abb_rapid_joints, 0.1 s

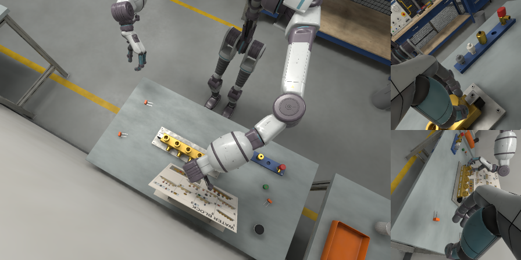R joints -2 64 13 123 86 -62 -68, 524 -397 205, 49 -9 -86, 18 98 -1, 48, tips 22 24 153, 30 92 155, 6 92 154. L joints 92 26 -106 56 108 -107 -161, 721 254 96, -1 0 -100, 98 -19 -1, 23, tips 31 -37 152, 34 -75 153, 10 -85 155. Torso joints 561. Camera 925 260 1219, -26 -15 -95, -56 83 2
T_ROB_R: MoveAbsJ [-2.1,64.1,13.1,122.9,86.2,-61.5,-67.7], vmax, fine, tool0;
T_ROB_R: g_MoveTo 47.7;
T_ROB_R: Set_thumb [21.5,24.0,153.2];
T_ROB_R: Set_index [29.7,92.2,154.8];
T_ROB_R: Set_middle [6.0,92.1,154.4];
T_ROB_L: MoveAbsJ [92.2,25.9,-105.8,56.3,107.8,-106.8,-160.9], vmax, fine, tool0;
T_ROB_L: g_MoveTo 22.7;
T_ROB_L: Set_thumb [30.5,-37.2,152.5];
T_ROB_L: Set_index [33.9,-75.5,152.9];
T_ROB_L: Set_middle [9.8,-85.2,154.9];
Set_torso [561.5];

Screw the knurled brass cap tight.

T_ROB_R: MoveAbsJ [-2.3,64.0,13.3,122.9,86.3,-61.5,-67.9], vmax, fine, tool0;
T_ROB_R: Set_thumb [21.6,23.7,153.3];
T_ROB_R: Set_index [29.7,92.0,154.9];
T_ROB_R: Set_middle [6.0,92.0,154.5];
T_ROB_L: MoveAbsJ [92.0,26.1,-104.9,56.7,109.0,-106.3,-158.2], vmax, fine, tool0;
T_ROB_L: g_MoveTo 23.6;
T_ROB_L: Set_thumb [28.5,-36.2,152.5];
T_ROB_L: Set_index [33.9,-76.5,152.9];
T_ROB_L: Set_middle [9.5,-85.1,154.6];
